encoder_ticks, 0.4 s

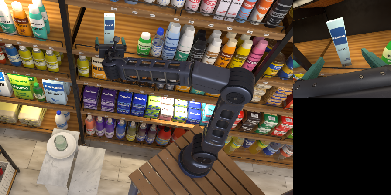R joints -40 0 -7 110 -83 62 105, 768 94 1403, 82 -51 -26, -53 -85 0, 110. Camera -6 661 2377, 36 -43 -83, -63 -77 13
1591,2049,1966,3299,1100,2750,3244,110

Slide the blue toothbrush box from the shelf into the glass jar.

1626,2066,1938,3285,1076,2663,3235,88
